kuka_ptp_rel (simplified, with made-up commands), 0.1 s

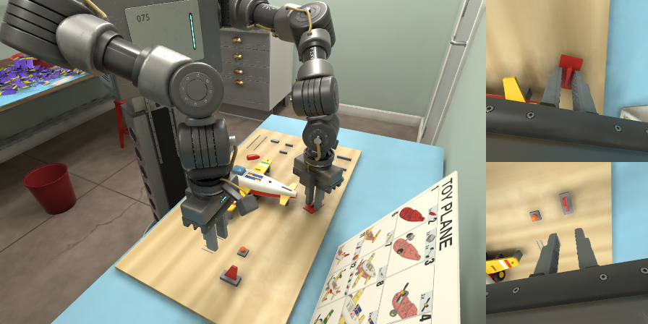R joints 104 13 -128 71 -61 24 -53, 631 -200 920, 0 0 -100, 39 -92 0, 24. L joints 90 1 -118 57 -66 14 61, 619 97 829, 0 1 -100, 100 4 0, 16. Torso joints 730. Camera 986 -390 1364, -67 49 -56, 62 79 -4

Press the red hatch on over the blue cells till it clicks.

R: PTP_REL {A1 0.02, A2 0.02, A3 0.02, A4 0.06, A5 0.00, A6 -0.03, A7 0.03}
L: GRIP(0.3)
